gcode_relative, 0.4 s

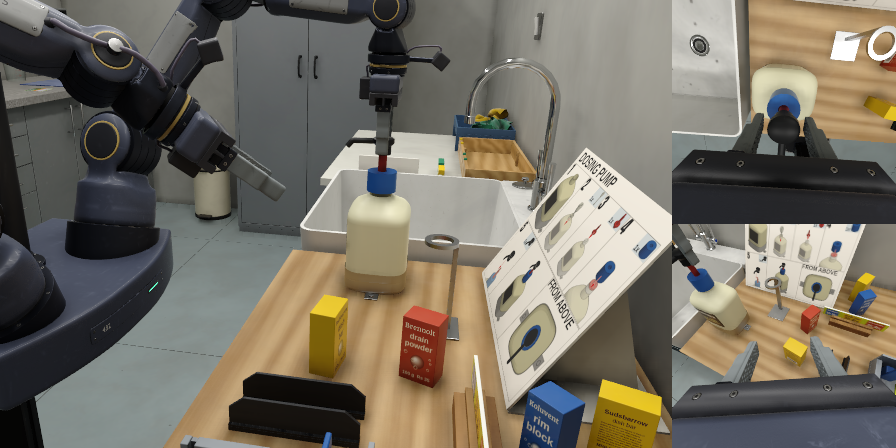R 421 -77 270, 69 39 -61, 48 -87 0, 66. L 539 241 262, 0 0 -100, 0 -100 0, 51. Base. Camera 618 -718 454, -15 93 -34, 98 17 3

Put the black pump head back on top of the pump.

T2 G91 G1 X0.3 Y0.2 Z4.8 A0.0 B0.0 C0.0 S65.7
